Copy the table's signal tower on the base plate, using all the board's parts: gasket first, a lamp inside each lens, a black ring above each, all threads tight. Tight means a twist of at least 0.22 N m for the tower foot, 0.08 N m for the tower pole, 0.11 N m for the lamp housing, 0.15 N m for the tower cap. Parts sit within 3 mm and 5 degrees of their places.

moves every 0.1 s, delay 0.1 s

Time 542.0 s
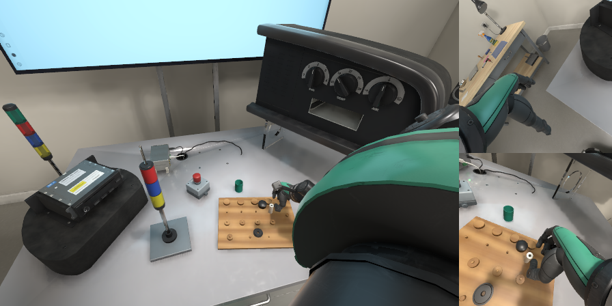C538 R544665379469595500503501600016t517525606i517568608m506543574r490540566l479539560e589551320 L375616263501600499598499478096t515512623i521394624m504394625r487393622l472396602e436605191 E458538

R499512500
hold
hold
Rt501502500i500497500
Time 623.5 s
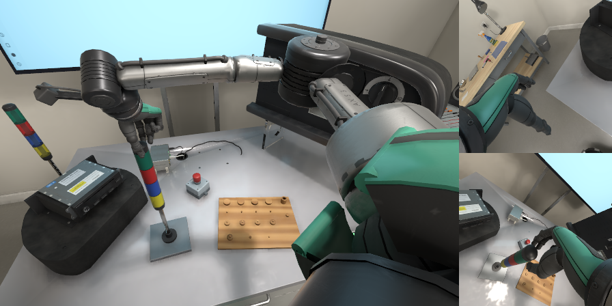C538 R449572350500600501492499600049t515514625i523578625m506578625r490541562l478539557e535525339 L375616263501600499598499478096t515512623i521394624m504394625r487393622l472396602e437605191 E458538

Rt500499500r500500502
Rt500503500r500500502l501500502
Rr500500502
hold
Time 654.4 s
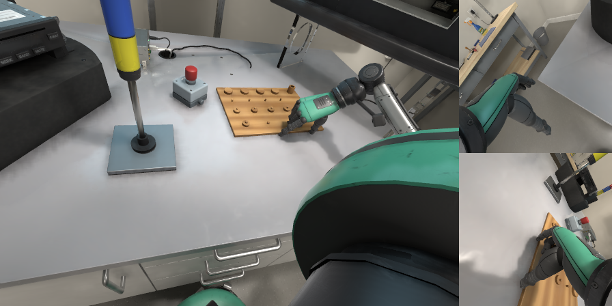C549 R571595362495598519404500474068t515488623i515598626m506544575r490540566l479540559e609561283 L384577236501600499597499476096t515512623i521394624m504394625r487393622l472396602e450597211 E458538

hold
Ri500497500
hold
hold
Ri500496501
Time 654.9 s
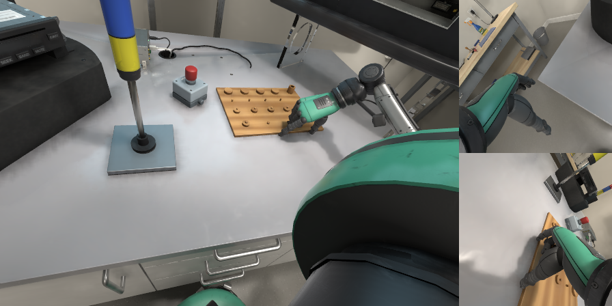C549 R571595362495598519404500474068t515488623i515598625m506544575r490540566l479540559e609561283 L384577236501600499597499476096t515512623i521394624m504394625r487393622l472396602e450597211 E458538

hold
Ri500495501
hold
Ri500494501
hold
hold
Ri501493502
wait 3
R501503500i500494501
Ri500495501
hold
hold
Ri500496501
hold
hold
Ri500497500
hold
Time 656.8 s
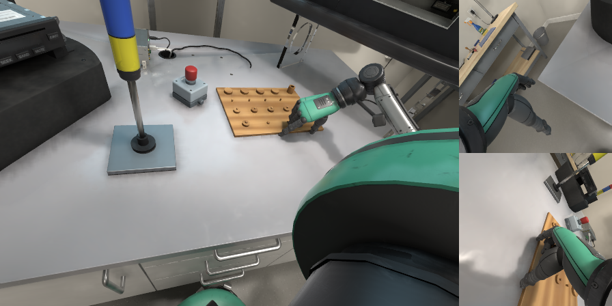C549 R571595362495598519404500474068t515488623i515598626m506544575r490540566l479540559e609561283 L384577236501600499597499476096t515512623i521394624m504394625r487393622l472396602e450597211 E458538

Ri500498500
hold
hold
Ri500496501
hold
hold
Ri501495501
hold
hold
Ri500495501
Ri500494501
hold
hold
Ri500493502
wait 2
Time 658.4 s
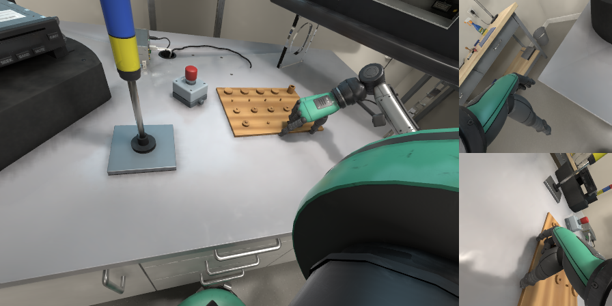C549 R571595362495598519404500474068t515488623i515598626m506544575r490540566l479540559e609561283 L384577236501600499597499476096t515512623i521394624m504394625r487393622l472396602e450597211 E458538

hold
Ri500495501
Ri500496500
Ri500497500
Ri501497500
hold
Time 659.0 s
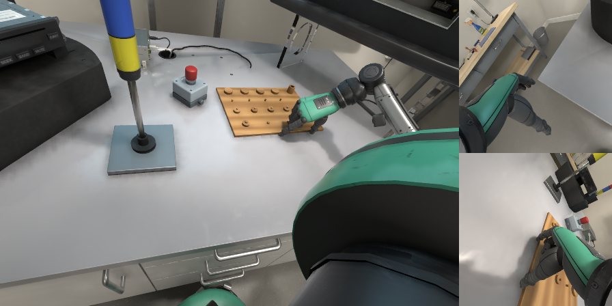C549 R571595362495598519404500474068t515488623i515598625m506544575r490540566l479540559e609561283 L384577236501600499597499476096t515512623i521394624m504394625r487393622l472396602e450597211 E458538

Ri501496501
R500503503500499499500
R501502509501498500500i500495501
R501502515503497500500i500494501
R501502519504497500500
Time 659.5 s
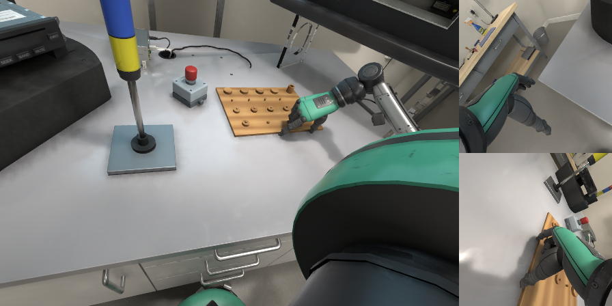C549 R571595365493598520404499472068t515488623i516598626m506544575r490540566l479540559e608560286 L384577236501600499597499476096t515512623i521394624m504394625r487393622l472396602e450597211 E458538

R500502524505496500500i500494501
R499502529506495501500
R497503533507494502500
R495504535507494502500i499496501
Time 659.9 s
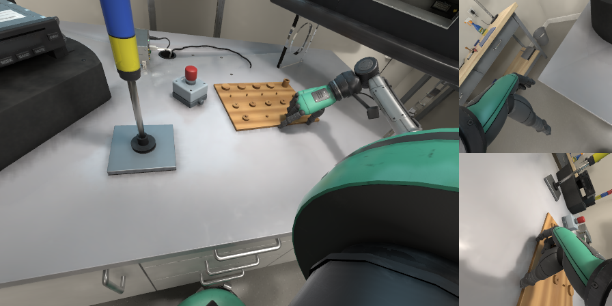C549 R571595375490596526406499465066t515488623i516595626m506544575r490540566l479540559e606556295 L384577236501600499597499476096t515512623i521394624m504394625r487393622l472396602e450597211 E458538

R493504536508494502500
R491504535508494502500e488477528
R491504532507495502500
R492503527506497501500i501497501
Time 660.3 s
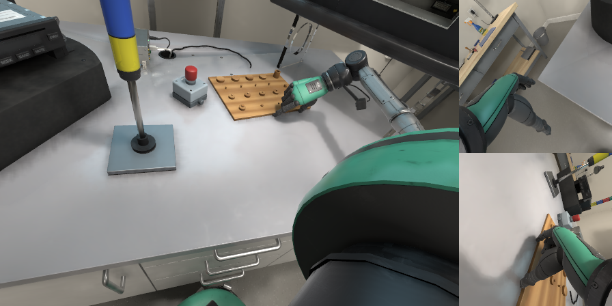C549 R567595389483592534410499457066t515488623i515595626m506544575r490540566l479540559e600547306 L384578236501600499597499476096t515512623i521394624m504394625r487393622l472396602e450597211 E458538

R492504523506498501500
R490504524506500502500i501498500
R487504528507503503500i501498500
R483504531508507503500i501499500
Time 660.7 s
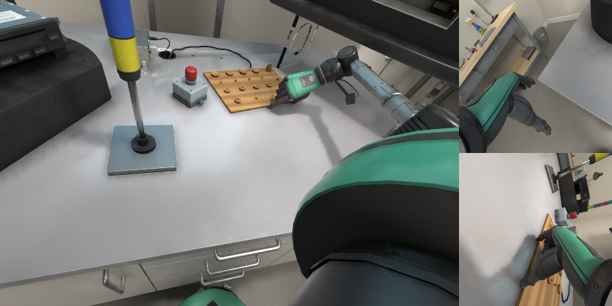C549 R564595399479589541411499455067t515488623i515595626m506544575r490540566l479540559e594546313 L384578236501600499597499476096t515512623i521394624m504394625r487393622l472396602e450598211 E458538

R480504531509513502500
R479504529508517502500
R480504524506519501500e503503497
R482504519503517500500e502500498
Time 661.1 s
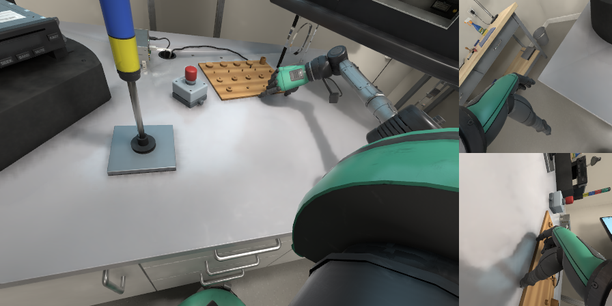C549 R557595411484583553404499472067t515488623i515596626m506544575r490540566l479540559e592550314 L384578236501600499597499476096t515512623i521394624m504394625r487393622l472396602e450598211 E458538

R486503513502513499500
R490503509501509500500
hold
R497503501
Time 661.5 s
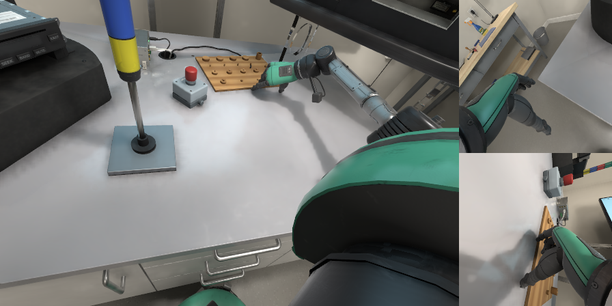C549 R553595416493582557401500488067t515488623i515596626m506544575r490540566l479540559e592550314 L384578236501600499597499476096t515512623i521394624m504394625r487393622l472396602e451598211 E458538

hold
hold
Ri501499500
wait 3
Ri501499501
hold
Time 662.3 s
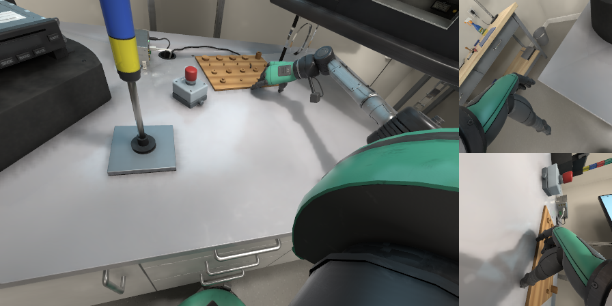C549 R553595417493582557401499488067t515488623i515596626m506544575r490540566l479540559e592549313 L384578236501600499597499476096t515512623i521394624m504394625r487393622l472396602e451597211 E458538

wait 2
Ri501500500
Ri501501500
hold
Ri501502499
Ri501503499
Ri501503499
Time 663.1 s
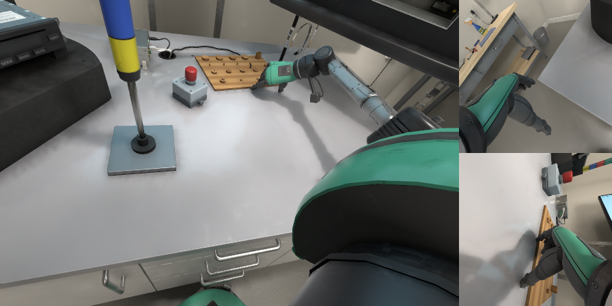C549 R553595417493582557401499488067t515488623i515596626m506544575r490540566l479540559e592550313 L384578236501600499597499476096t515512623i521394624m504394625r487393622l472396602e451598211 E458538

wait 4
Ri501501500
Ri501500500
hold
hold
Ri501499501
hold
Ri501499501
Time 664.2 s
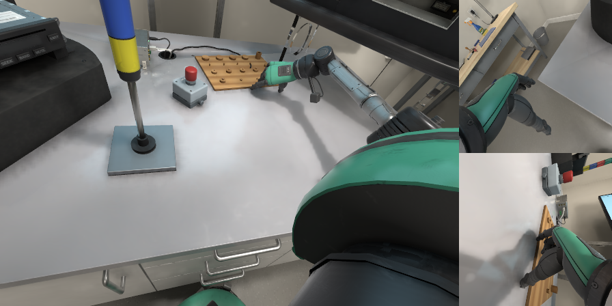C549 R553595417493582557401500488067t515488623i515597626m506544575r490540566l479540559e592549313 L384578236501600499597499476096t515512623i521394624m504394625r487393622l472396602e451598211 E458538

hold
Ri501500500
Ri501501499
Ri501503499
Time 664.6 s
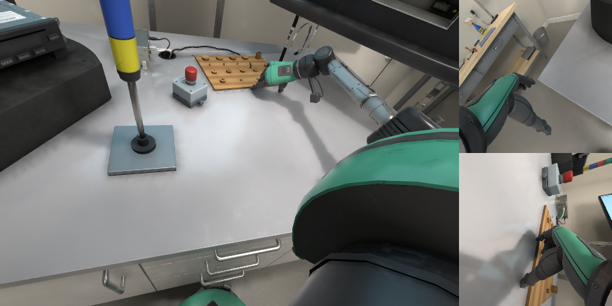C549 R553595417493582557401500488067t515488623i515597626m506544575r490540566l479540559e592549313 L384578236501600499597499476096t515512623i521394624m504394625r487393622l472396602e451598211 E458538

hold
Ri501503499
hold
hold
Ri501501500
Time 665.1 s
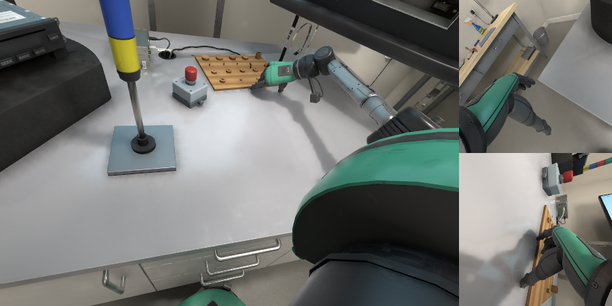C549 R553595417493582557401500488068t515488623i515599625m506544575r490540566l479540559e592549313 L384578236501600499597499476096t515512623i521394624m504394625r487393622l472396602e451598211 E458538

Ri501500501
Ri501499501
Ri501498500
hold
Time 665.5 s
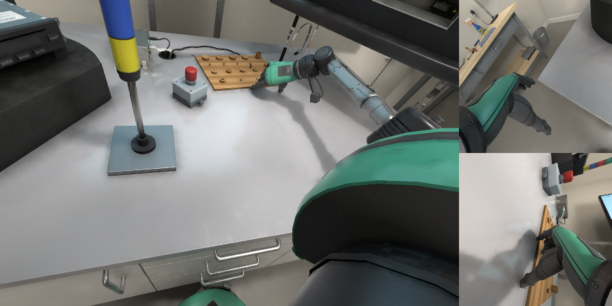C549 R553595417493582557401500488068t515488623i515599626m506544575r490540566l479540559e592549313 L384578236501600499597499476096t515512623i521394624m504394625r487393622l472396602e451598211 E458538

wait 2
Ri501498501
Ri501497501
Ri501496501
R497502500i501495501
R493503502500504499500
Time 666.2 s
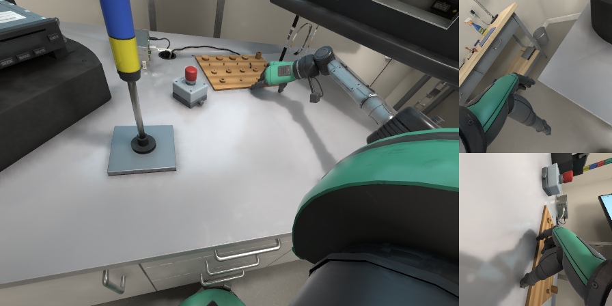C549 R552595417493582557401500488068t515488623i515598625m506544575r490540566l479540559e592550313 L384578236501600499597499476096t515512623i521394624m504394625r487393622l472396602e451598211 E458538

R489503504500509499500
R483504507500513499500i501496501
R479504509500516499500
R474505511500518499500
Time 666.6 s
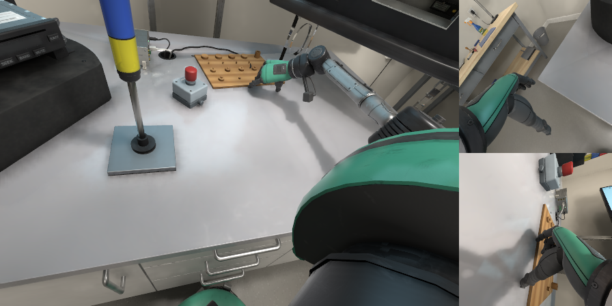C549 R549595419499582558400500499066t515488623i516594626m506544575r490540566l479540559e592549313 L384578236501600499597499476096t515512623i521394624m504394625r487393622l472396602e450598211 E458538

R472505512501518500500
R470505513501518500500i502501500
R470505513501517499500i502502500
R470505514501516499500
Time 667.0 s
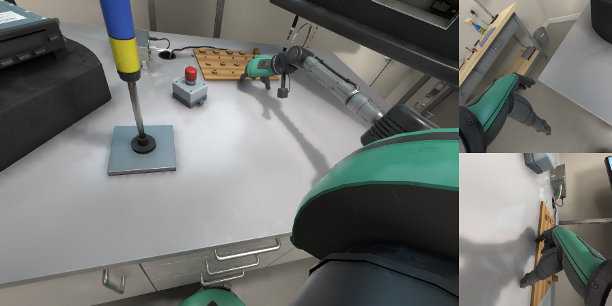C549 R539595424515581557404500527065t515488623i515592627m506544575r490540566l479540559e587551317 L384578236501600499597499476096t515512623i521394624m504394625r487393622l472396602e451598211 E458538

R470505514501515499500i502503500
R470505515501515499500
R471505516501514499500i502503500
R472504517500512499500i502503500
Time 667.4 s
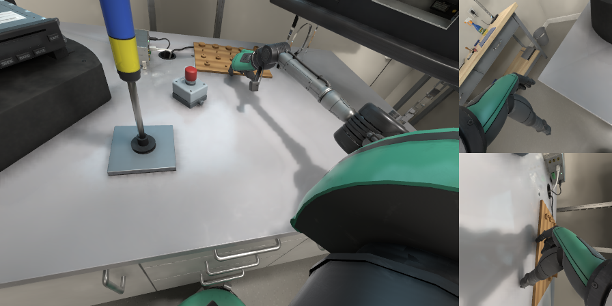C549 R528595430527580554411499546066t515488623i515593627m506544575r490540566l479540559e574556322 L384578236501600499597499476096t515512623i521394624m504394625r487393622l472396602e451598211 E458538

R474504516500509498500
R478504513500507498500i503503499
R482504510501505498500i503503499
R487504509500503499500i503504499
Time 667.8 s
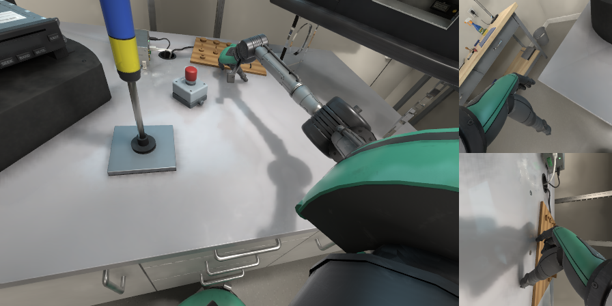C549 R520595436535579550418500557066t515488623i515595626m506544575r490540566l479540559e561557325 L384578236501600499597499476096t515512623i521394624m504394625r487393622l472396602e451598211 E458538

R490504507500502499500
R493504504
hold
Ri501501500
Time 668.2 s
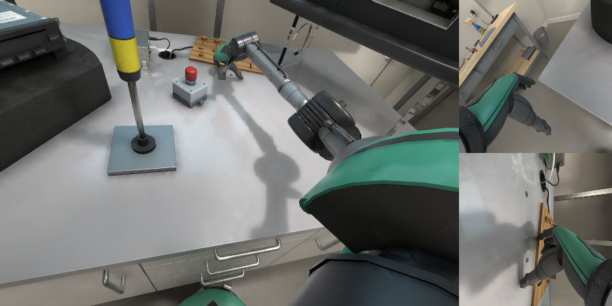C549 R518595439537578550420499559067t515488623i516597626m506544575r490540566l479540559e557557326 L384578236501600499597499476096t515512623i521394624m504394625r487393622l472396602e451598211 E458538

Ri501500500
hold
hold
Ri501499501
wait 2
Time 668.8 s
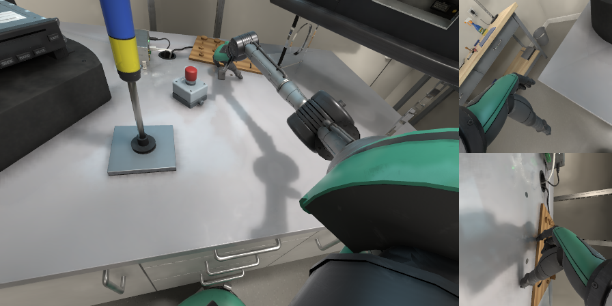C549 R517595439537578551419499559067t515488623i516596626m506544575r490540566l479540559e557557326 L384578236501600499597499476096t515512623i521394624m504394625r487393622l472396602e451598211 E458538

hold
Ri502500500
hold
Ri502501500
hold
hold
hold
Ri501501500
Ri501502499
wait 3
Ri502501500
hold
R498503499i502500501
Ri501499501
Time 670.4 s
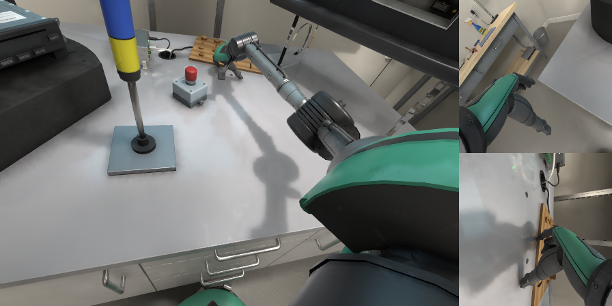C549 R517595439537578551419499559067t515488623i516597626m506544575r490540566l479540559e557557326 L384578236501600499597499476096t515512623i521394624m504394625r487393622l472396602e451598211 E458538

hold
Ri502499500
hold
Ri502500500
hold
Ri502499501
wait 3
Ri502500500
Ri502501500
hold
Ri502502499
hold
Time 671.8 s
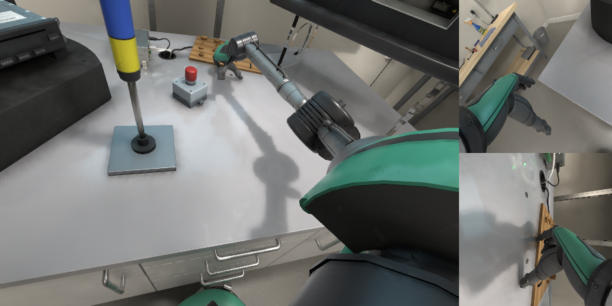C549 R517595439537578551420499559067t515488623i516597626m506544575r490540566l479540559e557557326 L384578236501600499597499476096t515512623i521394624m504394625r487393622l472396602e451598211 E458538

Ri502502499
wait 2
Ri501500501
Ri501499501
hold
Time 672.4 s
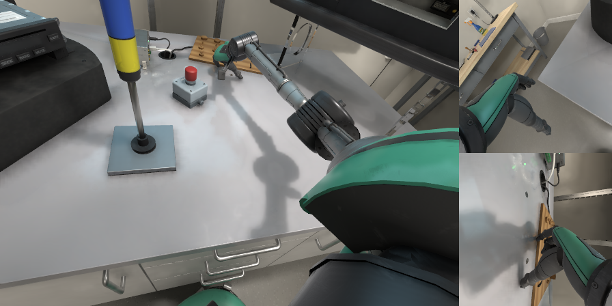C549 R517595439537578551420499559067t515488623i515597626m506544575r490540566l479540559e557557326 L384578236501600499597499476096t515512623i521394624m504394625r487393622l472396602e451598211 E458538

Ri502499500
hold
hold
Ri502499501
Ri502498501
hold
hold
hold
hold
Ri502499500
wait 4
Ri502498501
hold
hold
Ri502498501
hold
hold
Ri502499500
hold
Ri502500500
Ri502500500
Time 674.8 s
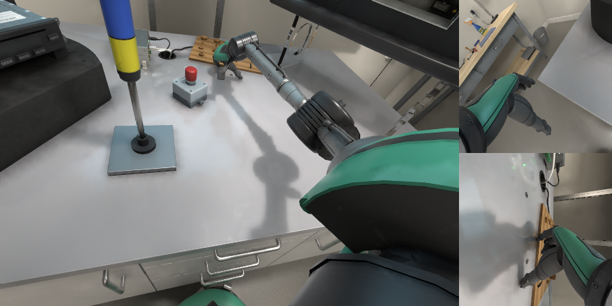C549 R517595439537578551420499559067t515488623i515597626m506544575r490540566l479540559e557557326 L384578236501600499597499476096t515512623i521394624m504394625r487393622l472396602e451598211 E458538

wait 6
Ri502499501
hold
hold
Ri502499500
Ri502500500
hold
Ri502501500
hold
hold
Ri502501500
R502501497499501500500
R511497490499503500500
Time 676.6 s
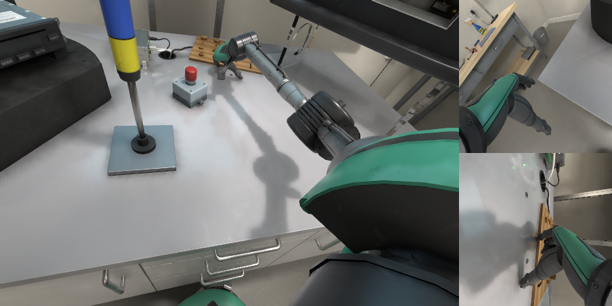C549 R517595439537578551420499559067t515488623i516597626m506544575r490540566l479540559e557557326 L384578236501600499597499476096t515512623i521394624m504394625r487393622l472396602e451598211 E458538

R522492486499505499500
R534489487500506499500i500501500
R542489491500506500500i498506498
R546491495500506500500i498507498
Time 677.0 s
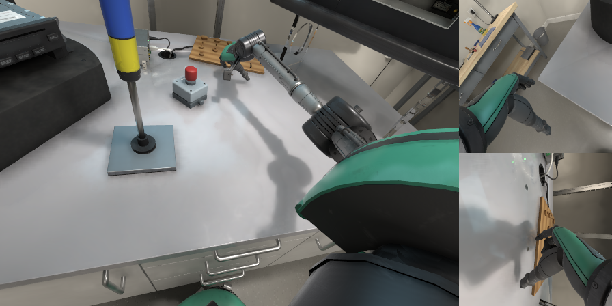C549 R528592434541578548424500565069t515488623i517599626m506544575r490540566l479540559e571556323 L384578236501600499597499476096t515512623i521394624m504394625r487393622l472396602e450597211 E458538

R548493499500505499500
R548495502500504499500e525486494
R548496505500504500500
R548498508500505500500
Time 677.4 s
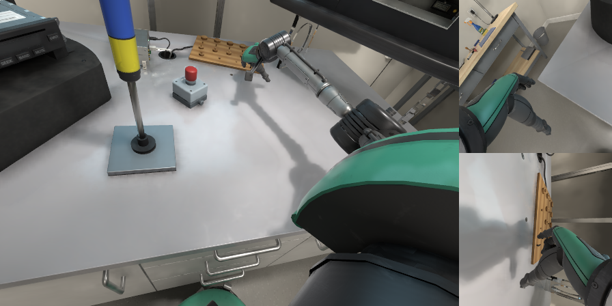C549 R548589434545577545428500570072t515488623i515605624m506544575r490540566l479540559e581551320 L384578236501600499597499476096t515512623i521394624m504394625r487393622l472396602e450597211 E458538

R545500512501505500500
R542504517501505499500
R534507520500505499500
R520509521500504499500
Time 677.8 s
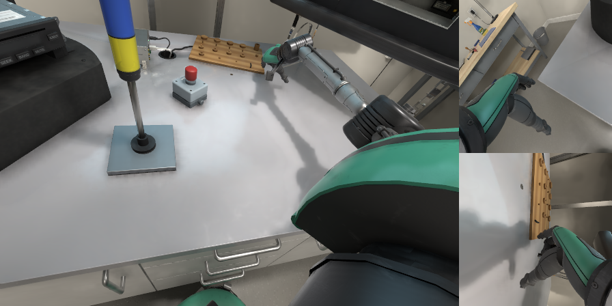C549 R566590439548577543433500575072t515488623i515605624m506544575r490540566l479540559e579550321 L384577236501600499597499476096t515512623i521394624m504394625r487393622l472396602e450597211 E458538

R506508518501503499500
R499504510
hold
hold
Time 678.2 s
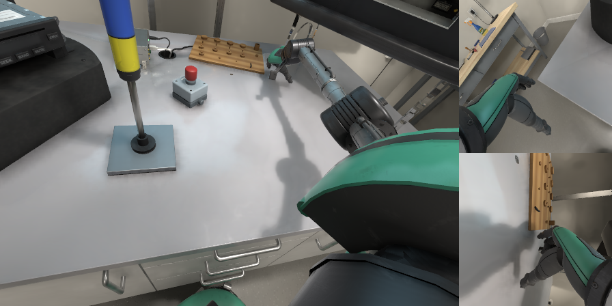C549 R570593445550577541436500577072t515488623i515605624m506544575r490540566l479540559e571551325 L384578236501600499597499476096t515512623i521394624m504394625r487393622l472396602e451597211 E458538

hold
R500500500
hold
hold
R500504499
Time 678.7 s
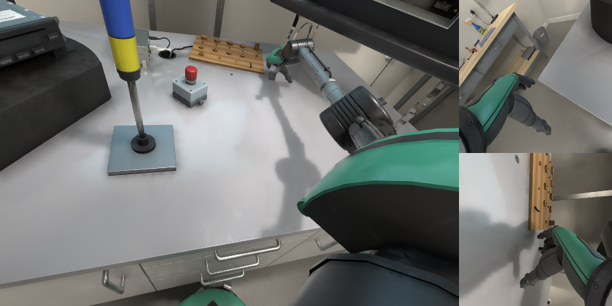C549 R570593445550576541436500577072t515488623i515605624m506544575r490540566l479540559e571551325 L384578236501600499597499476096t515512623i521394624m504394625r487393622l472396602e450597211 E458538

R499508499
R495508500
R491504500
R487501500
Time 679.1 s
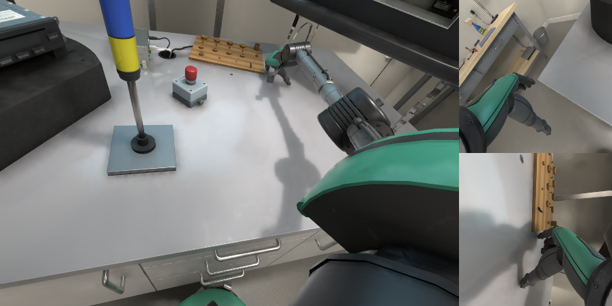C549 R568595445550576541436500577072t515488623i515605624m506544575r490540566l479540559e570552325 L384578236501600499597499476096t515512623i521394624m504394625r487393622l472396602e450597211 E458538

R486500500
R484500501499501501500
R484500501
R484500501i500502499
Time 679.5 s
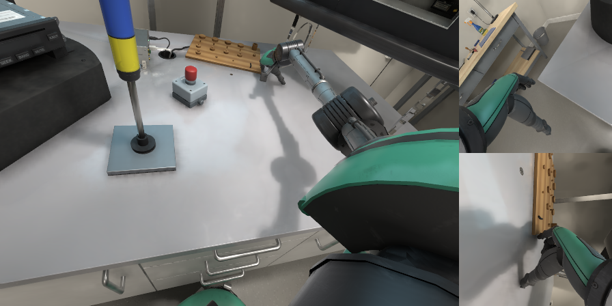C549 R562595445549577540437500578071t515488623i515605624m506544575r490540566l479540559e567552326 L384578236501600499597499476096t515512623i521394624m504394625r487393622l472396602e450597211 E458538

R486499501
R485499501i501502499
R485500501i501504499
R485500501i501506498
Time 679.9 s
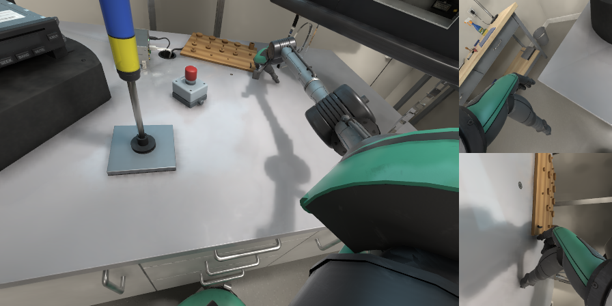C549 R556595446550577540437500578070t515488623i515602625m506544575r490540566l479540559e564552326 L384578236501600499597499476096t515512623i521394624m504394625r487393622l472396602e450597211 E458538

R487500501500501501500i501506498
R492499500
Ri501503499
hold
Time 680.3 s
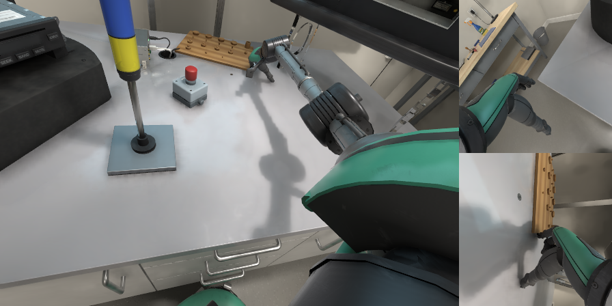C549 R552595446549577540438500578073t515488623i516607623m506544575r490540566l479540559e562552327 L384578236501600499597499476096t515512623i521394624m504394625r487393622l472396602e450597211 E458538

R500500500
hold
Ri499500500
R501498498499500500500
R504487491497500503500i499499500
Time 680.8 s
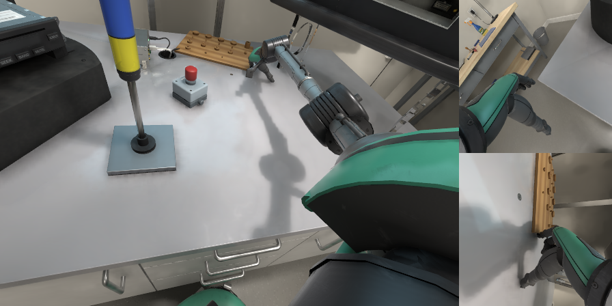C549 R552595446549577540438500578073t515488623i516608623m506544575r490540566l479540559e561552327 L384578236501600499597499476096t515512623i521394624m504394625r487393622l472396602e450597211 E458538

R509475481495500507500
R512466466493500509500i500499500
R511465453493500509500
R508468448493500508500e563469473
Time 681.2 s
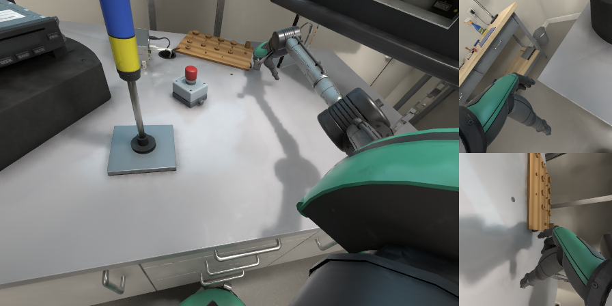C549 R555586436542584534438500578072t515488623i515606623m506544575r490540566l479540559e581550321 L384578236501600499597499476096t515512623i521394624m504394625r487393622l472396602e450597211 E458538

R505472448494500507500
R502476449494500506500
R499479449494500505500e530416472
R499482449494500505500e518424470
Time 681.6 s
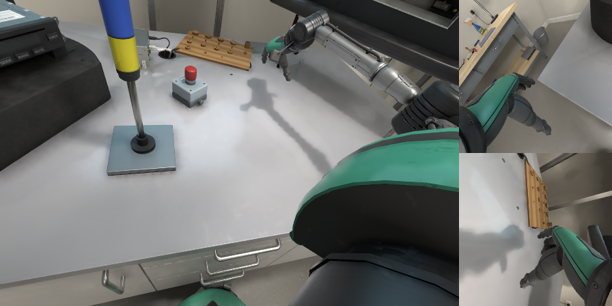C549 R556576415535589529437499578072t515488623i515606623m506544575r490540566l479540559e599523310 L384577236501600499597499476096t515512623i521394624m504394625r487393622l472396602e450597211 E458538

R502486456495501505500
R503491465496501504500
R502495479
hold
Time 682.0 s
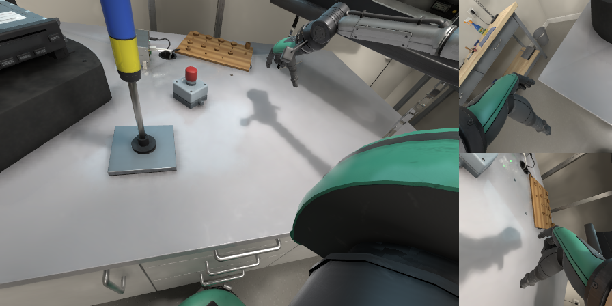C549 R556571399530592524438500578072t515488623i515606623m506544575r490540566l479540559e603506300 L384578236501600499597499476096t515512623i521394624m504394625r487393622l472396602e451598211 E458538

hold
hold
hold
hold
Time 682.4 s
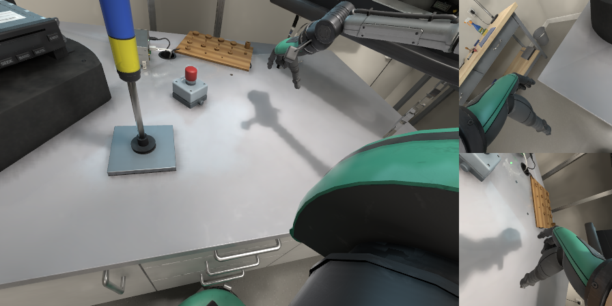C549 R556571398530592524438500578072t515488623i515606623m506544575r490540566l479540559e603506300 L384578236501600499597499476096t515512623i521394624m504394625r487393622l472396602e451597211 E458538

hold
hold
hold
hold
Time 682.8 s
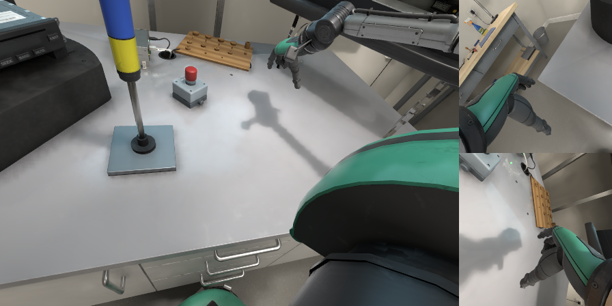C549 R557571398530592523438500578072t515488623i515606623m506544575r490540566l479540559e603506300 L384578236501600499597499476096t515512623i521394624m504394625r487393622l472396602e451597211 E458538

hold
hold
